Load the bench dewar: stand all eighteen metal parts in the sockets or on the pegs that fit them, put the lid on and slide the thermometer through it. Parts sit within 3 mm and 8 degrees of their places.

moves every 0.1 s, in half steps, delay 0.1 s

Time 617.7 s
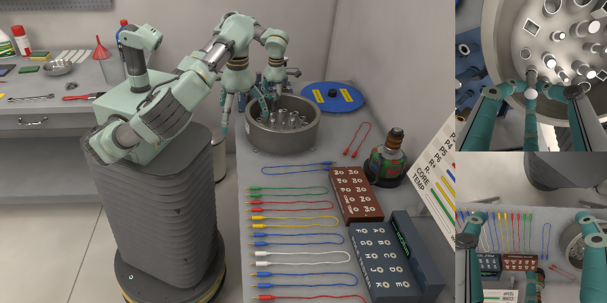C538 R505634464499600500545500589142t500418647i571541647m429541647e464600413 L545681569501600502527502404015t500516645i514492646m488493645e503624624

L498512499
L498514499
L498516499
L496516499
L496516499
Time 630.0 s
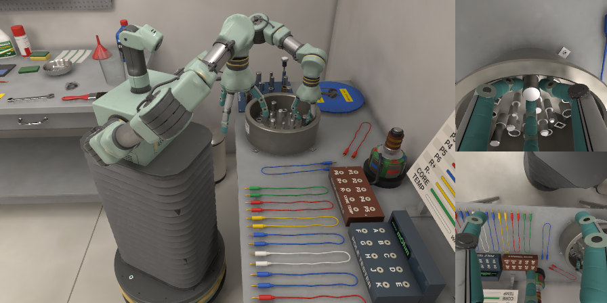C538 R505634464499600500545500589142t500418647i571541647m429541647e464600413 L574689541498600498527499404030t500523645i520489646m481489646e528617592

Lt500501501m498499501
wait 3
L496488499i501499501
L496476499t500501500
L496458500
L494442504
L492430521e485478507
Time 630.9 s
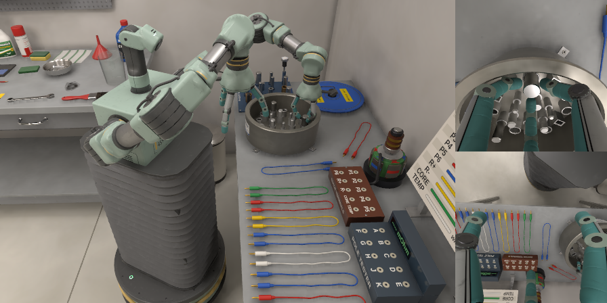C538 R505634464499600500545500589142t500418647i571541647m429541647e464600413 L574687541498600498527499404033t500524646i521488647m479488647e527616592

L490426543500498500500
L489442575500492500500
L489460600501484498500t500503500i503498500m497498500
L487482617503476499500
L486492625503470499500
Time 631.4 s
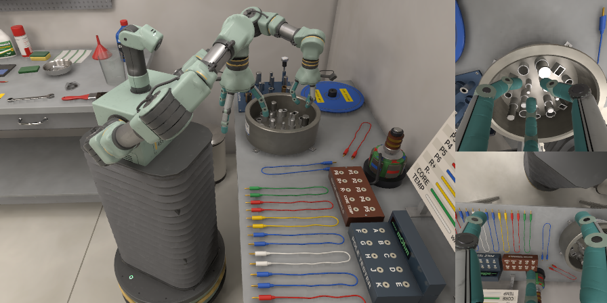C538 R505634464499600500545500589142t500418647i571541647m429541647e464600413 L573675550499600498531499405035t500525646i522487647m478487647e521612599

L486498625502466501500
L489498624502464501500e461534566
L490498624503464499500
L491496629503464499500
L488496630503466499500
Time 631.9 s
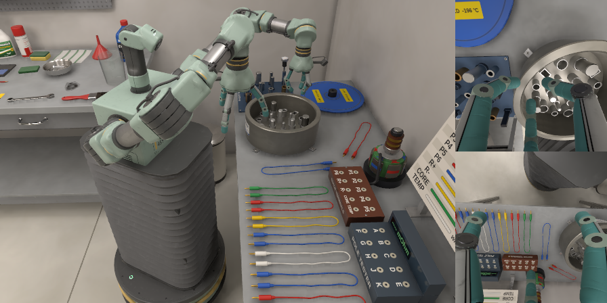C538 R505634464499600500545500589142t500418647i571541647m429541647e464600413 L571674573499600498549499413040t500528646i524486647m476486647e512618614

L486496629503468499500
L486504625503472499500
L487514617504476500500e471542538
L489536598504484501500
L491556578
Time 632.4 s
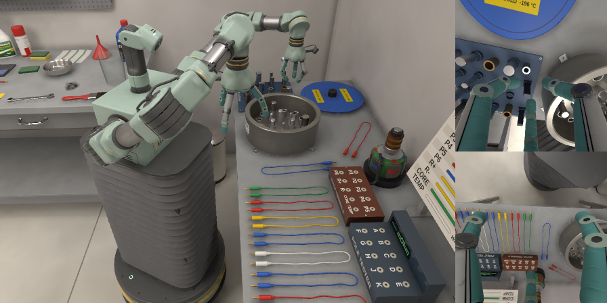C538 R505634464499600500545500589142t500418647i571541647m429541647e464600413 L569675600501600499568499427040t500528646i524486647m476486647e503625625

L493570548502496501500
L494572528
L495566509
L495554502
L494540500
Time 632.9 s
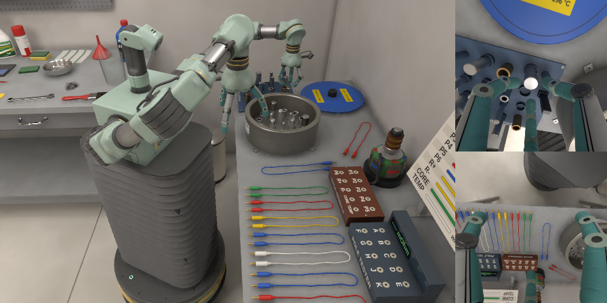C538 R505634464499600500545500589142t500418647i571541647m429541647e464600413 L568688611500600500571500430040t500528646i524486647m476486647e501637630

L496526500
L494514500
hold
hold
hold
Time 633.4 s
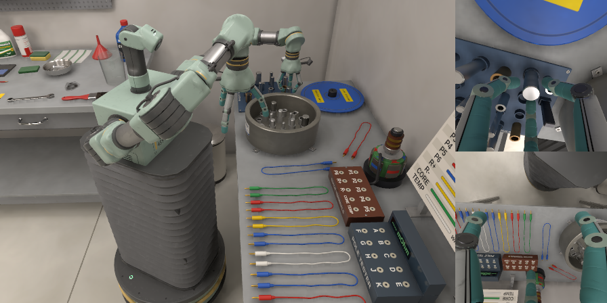C538 R505634464499600500545500589142t500418647i571541647m429541647e464600413 L568694611500600500571500430040t500528646i524486647m476486647e501641631

hold
hold
hold
L493496502
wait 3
L494498500
hold
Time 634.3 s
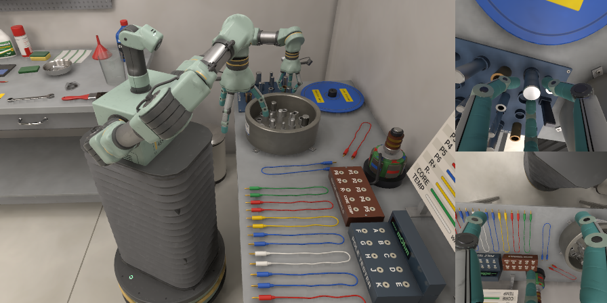C538 R505634464499600500545500589142t500418647i571541647m429541647e464600413 L568694611500600500571500430040t500528646i524486647m476486647e500641631

Lt500496500i496503500m504503500
Lt500490500i495503500m509506500
Lt500495500i495503500m505503500
Lt500495500i495503500m505503500
Lt500499500i497502500m501501500
Lt500490496i489507494m512507494
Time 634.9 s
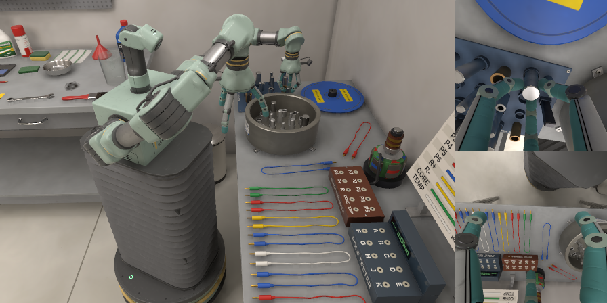C538 R505634464499600500545500589142t500418647i571541647m429541647e464600413 L568694611500600500571500430026t500521647i519489647m482490647e500642631

Lt500482491i480512487m522512486
Lt500480489i477513485m524514484
L494494500t500481491i479512487m522513486
L494484500t500481490i478513486m523513485
L494472500t500480490i477514485m524514484
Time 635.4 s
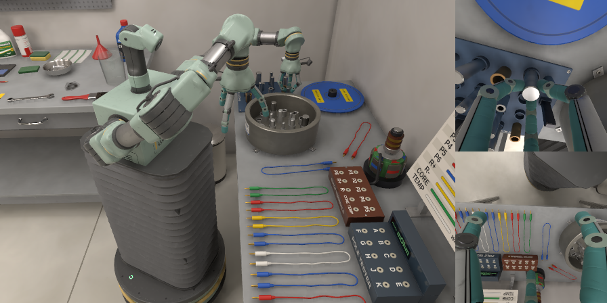C538 R505634464499600500545500589142t500418647i571541647m429541647e464600413 L568694611500600500571500430022t500519646i516490646m484491646e500642631

L494454500
L494438500e501462492
L492416499t500479489i476515484m525515483
L492398497i476516483m526515483
L488386491
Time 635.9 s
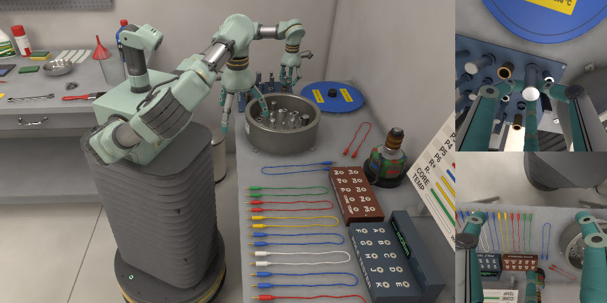C538 R505634464499600500545500589142t500418647i571541647m429541647e464600413 L568686611500600500571500430022t500519646i516490646m484491646e500636630

L484380479
L469392457e491432478
L454410434
L439442416
L430468406i476515484m524514484
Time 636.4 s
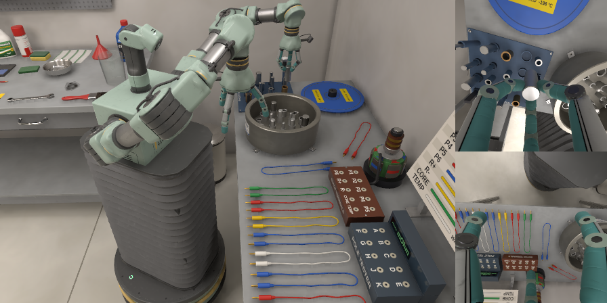C538 R505634464499600500545500589142t500418647i571541647m429541647e464600412 L563664604500600500571500430022t500519646i517490646m485491646e498621626

L426484400
L425492398e503512503
L422496393
L422498393
L422500393
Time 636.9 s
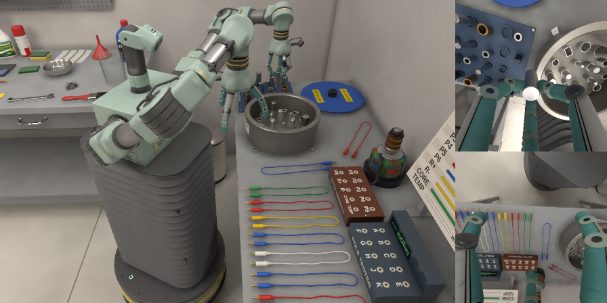C538 R505634464499600500545500589142t500418647i571541647m429541647e464600413 L549662584501600501571500430022t500519646i517490646m485491646e496621627

L424502400
L433516411
L442534427
L461552449
L475562469
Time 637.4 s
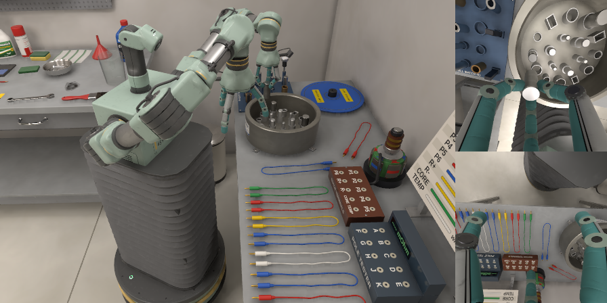C538 R505634464499600500545500589142t500418647i571541647m429541647e464600413 L536666566501600501571500430021t500519646i517490646m485491646e500620624

L488562485
L495554492
L498540495
L499526497
L498514499
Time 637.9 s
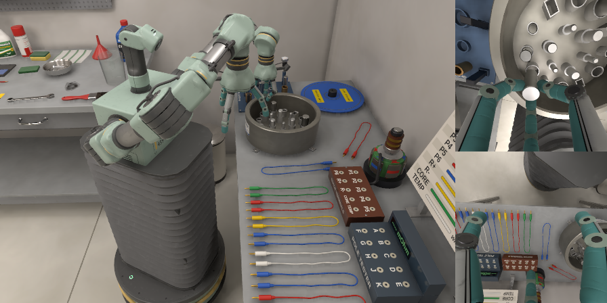C538 R505634464499600500545500589142t500418647i571541647m429541647e464600413 L535677563500600500571500430021t500519646i517490646m485491646e503626625

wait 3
L496494499
hold
L497496497
L497498497
L498502495
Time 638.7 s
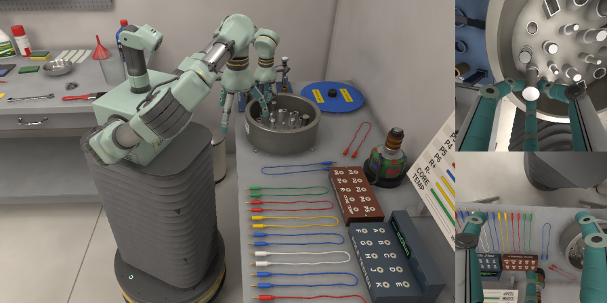C538 R505634464499600500545500589142t500418647i571541647m429541647e464600413 L535679563500600500571500430021t500519646i517490646m485491646e503627625

L496502494e510506497
L496502494
L497502497
L496504499
L496504499
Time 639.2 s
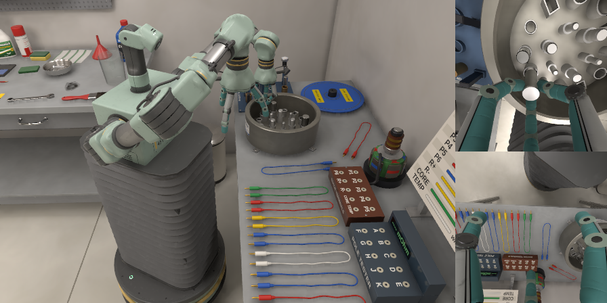C538 R505634464499600500545500589142t500418647i571541647m429541647e464600413 L535681562500600500571500430021t500519646i517490646m485491646e505628625

L496506499
L496506499
L496508499
L496512499i477516484m523515484
L496514499
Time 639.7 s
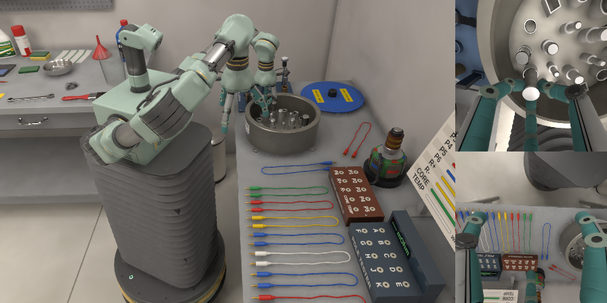C538 R505634464499600500545500589142t500418647i571541647m429541647e464600413 L535683562500600500571500430021t500519646i517490646m485491646e505629625

L496516499
L496516499
L496514499
L496510499
L496508499
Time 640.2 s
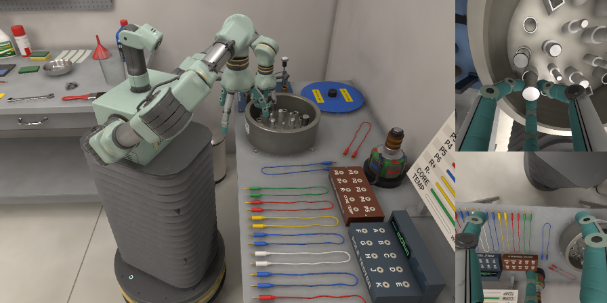C538 R505634464499600500545500589142t500418647i571541647m429541647e464600413 L535687562500600500571500430021t500519646i517490646m485491646e505631625

hold
L496500499
hold
hold
L496498499t500489495i488509493m513508493
Lt500499500i499500500m501500500
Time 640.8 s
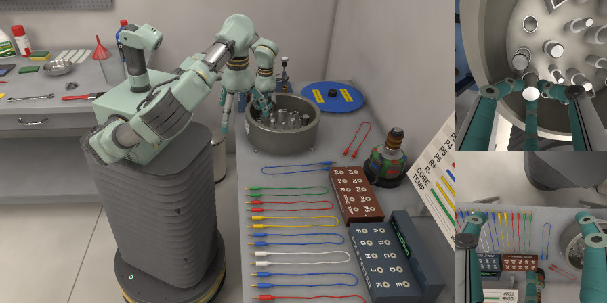C538 R505634464499600500545500589142t500418647i571541647m429541647e464600413 L535688562500600500571500430021t500519646i517490646m485491646e506632626

Lt500501500i501499500m499499500
Lt500502500i502499500m498499500
L498496499t500502499m498499499
hold
Li500500499
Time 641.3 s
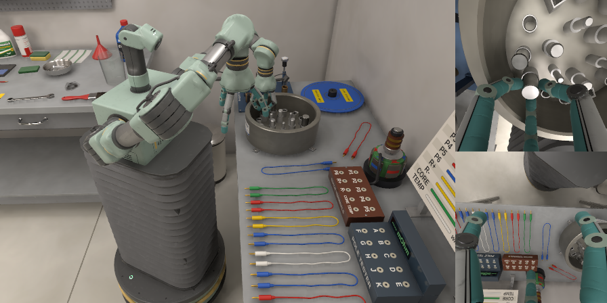C538 R505634464499600500545500589142t500418647i571541647m429541647e464600413 L535688562500600500571500430028t500522646i520489647m483490646e506632626

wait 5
L498498499i499500500
hold
hold
L499496497
hold
L498496499
hold
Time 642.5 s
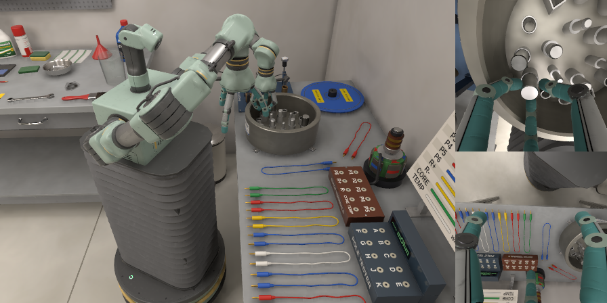C538 R505634464499600500545500589142t500418647i571541647m429541647e464600413 L535688562500600500571500430029t500523646i520488646m482489646e506632625

L497492501i499501499
L496482499
L498466499
L497450501i499501500
L503438514
L514430533m498499501
